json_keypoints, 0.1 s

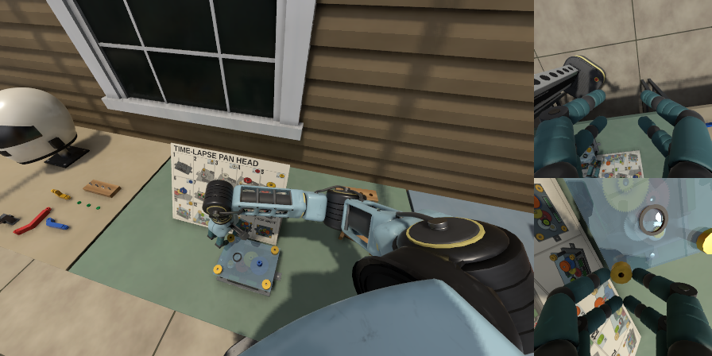R 431 -63 89, 10 4 -99, -41 91 0, 23, tips 19 -21 131, 19 18 130, -19 8 128, -19 -8 127. L 236 473 371, 0 0 -100, 82 57 0, 40, tips 19 28 131, 19 -28 131, -19 -28 131, -19 27 131. Base. Head -30 48. Camera 120 -38 677, 58 -34 -74, -50 -87 0
{"right": {"points": [418.6, -68.5, 207.8, 439.8, -83.0, 88.6, 422.2, -43.5, 88.6], "thumb": [19.0, -21.5, 130.8], "index": [18.6, 18.0, 130.5], "middle": [-18.6, 7.9, 127.5], "ring": [-18.6, -8.2, 127.4]}, "left": {"points": [235.8, 472.8, 491.1, 260.8, 489.8, 371.2, 211.6, 455.4, 371.1], "thumb": [18.6, 28.1, 131.1], "index": [18.6, -28.1, 131.3], "middle": [-18.6, -28.1, 131.3], "ring": [-18.6, 27.5, 131.2]}, "base": [0.0, 0.0, 0.000], "head": [-0.524, 0.838]}

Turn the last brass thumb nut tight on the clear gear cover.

{"right": {"points": [418.3, -67.5, 208.3, 445.2, -67.3, 88.9, 403.8, -42.7, 89.3], "thumb": [19.0, -23.5, 130.6], "index": [18.6, 21.4, 130.3], "middle": [-18.6, 11.5, 128.0], "ring": [-18.6, -11.9, 127.9]}, "left": {"points": [235.7, 472.8, 491.1, 261.0, 490.0, 371.2, 211.5, 455.4, 371.0], "thumb": [18.6, 27.8, 131.2], "index": [18.6, -28.5, 131.3], "middle": [-18.6, -28.5, 131.3], "ring": [-18.6, 28.6, 131.3]}, "base": [-0.2, 0.0, 0.000]}
